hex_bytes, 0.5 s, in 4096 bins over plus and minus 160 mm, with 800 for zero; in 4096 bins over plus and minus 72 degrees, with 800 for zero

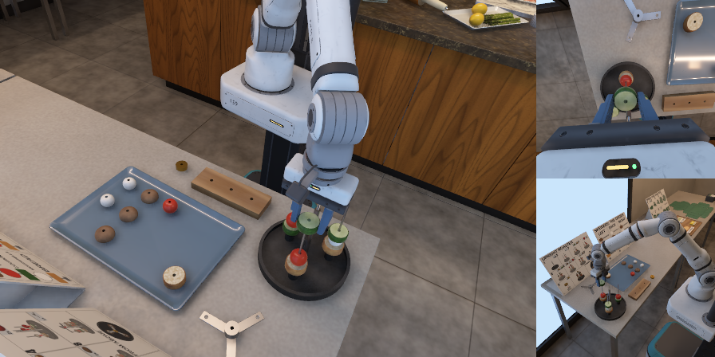R 125 508 421, 0 100 0, -88 0 48, 42. Base. Camera 708, 7 70 71, 99 -10 0

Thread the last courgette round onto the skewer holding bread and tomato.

7FB805844800800800A66800800800
